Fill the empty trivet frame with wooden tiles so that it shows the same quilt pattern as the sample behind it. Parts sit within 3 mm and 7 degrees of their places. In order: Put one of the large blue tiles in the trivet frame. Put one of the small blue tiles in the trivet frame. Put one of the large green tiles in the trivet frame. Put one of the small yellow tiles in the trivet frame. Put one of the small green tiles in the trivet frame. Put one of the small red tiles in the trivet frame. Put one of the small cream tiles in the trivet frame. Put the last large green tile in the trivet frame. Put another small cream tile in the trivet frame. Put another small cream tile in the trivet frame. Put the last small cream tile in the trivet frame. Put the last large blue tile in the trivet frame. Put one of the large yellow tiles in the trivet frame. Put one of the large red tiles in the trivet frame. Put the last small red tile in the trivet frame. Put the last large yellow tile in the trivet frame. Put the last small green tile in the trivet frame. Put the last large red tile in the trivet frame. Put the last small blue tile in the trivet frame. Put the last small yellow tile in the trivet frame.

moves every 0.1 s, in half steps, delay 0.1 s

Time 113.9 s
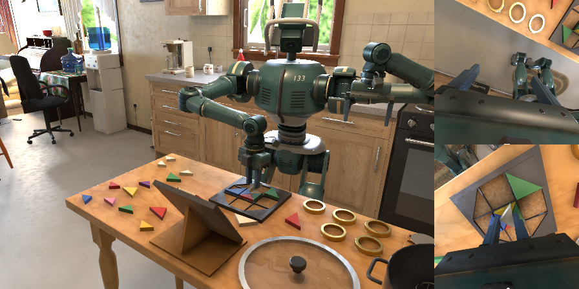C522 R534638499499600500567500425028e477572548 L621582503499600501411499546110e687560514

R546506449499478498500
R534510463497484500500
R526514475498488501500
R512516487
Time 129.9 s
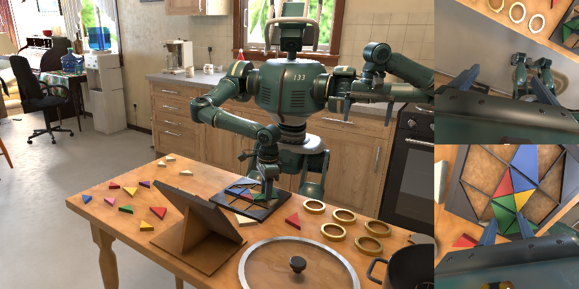C522 R542644495501600500486500599041e486581544 L622582503499600501411499546110e687560514

hold
hold
hold
R498498501
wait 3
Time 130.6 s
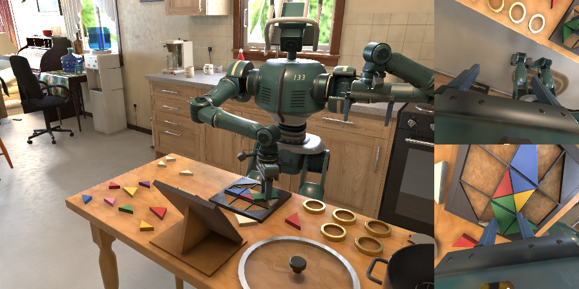C522 R541644495501600500486500599041e486580544 L622582503499600501411499546110e687560514

R499500498
hold
hold
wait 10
R500500500500500500504
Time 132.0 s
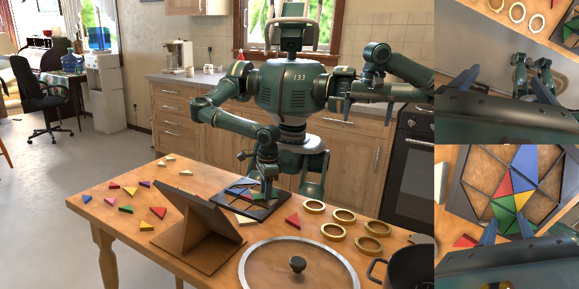C522 R541644495501600500486500599041e486580544 L622582503499600501411499546110e687560514

hold
hold
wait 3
R500498500
R499494498
